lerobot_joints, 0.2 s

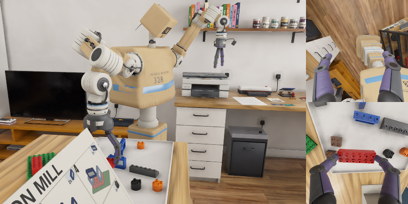R joints -12 113 -14 70 -70 31 58, 243 -691 82, 0 0 -100, 95 30 0, 89, tips 0 -54 146, 0 51 147. L joints 156 20 -120 97 -84 57 -117, 343 222 306, 0 0 -100, 0 -100 0, 126, tips 0 75 146, 0 -74 147. Torso joints 430. Base. Camera 731 -1224 437, -48 84 -24, 87 50 1
{"right_j1.pos": -11.5, "right_j2.pos": 113.3, "right_j3.pos": -13.8, "right_j4.pos": 69.7, "right_j5.pos": -70.1, "right_j6.pos": 31.0, "right_j7.pos": 58.0, "right_grip.pos": 70, "right_thumb_x.pos": 0.0, "right_thumb_y.pos": -54.0, "right_thumb_z.pos": 146.0, "right_index_x.pos": 0.0, "right_index_y.pos": 51.3, "right_index_z.pos": 146.9, "left_j1.pos": 155.8, "left_j2.pos": 20.2, "left_j3.pos": -120.3, "left_j4.pos": 96.7, "left_j5.pos": -83.8, "left_j6.pos": 57.0, "left_j7.pos": -117.0, "left_grip.pos": 100, "left_thumb_x.pos": 0.0, "left_thumb_y.pos": 74.6, "left_thumb_z.pos": 146.0, "left_index_x.pos": 0.0, "left_index_y.pos": -74.0, "left_index_z.pos": 146.5, "t1.pos": 430.0, "forward.pos": 0.0, "left.pos": 0.0, "turn_left.pos": 0.0}

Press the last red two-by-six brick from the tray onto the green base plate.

{"right_j1.pos": 6.2, "right_j2.pos": 113.3, "right_j3.pos": -30.5, "right_j4.pos": 75.6, "right_j5.pos": -69.9, "right_j6.pos": 29.0, "right_j7.pos": 62.9, "right_grip.pos": 59, "right_thumb_x.pos": 0.0, "right_thumb_y.pos": -25.3, "right_thumb_z.pos": 143.3, "right_index_x.pos": 0.0, "right_index_y.pos": 10.2, "right_index_z.pos": 139.9, "left_j1.pos": 155.9, "left_j2.pos": 20.1, "left_j3.pos": -120.4, "left_j4.pos": 96.5, "left_j5.pos": -83.9, "left_j6.pos": 57.1, "left_j7.pos": -117.2, "left_grip.pos": 100, "left_thumb_x.pos": 0.0, "left_thumb_y.pos": 74.6, "left_thumb_z.pos": 146.0, "left_index_x.pos": 0.0, "left_index_y.pos": -74.1, "left_index_z.pos": 146.5, "t1.pos": 429.6, "forward.pos": 0.1, "left.pos": 0.0, "turn_left.pos": 0.0}
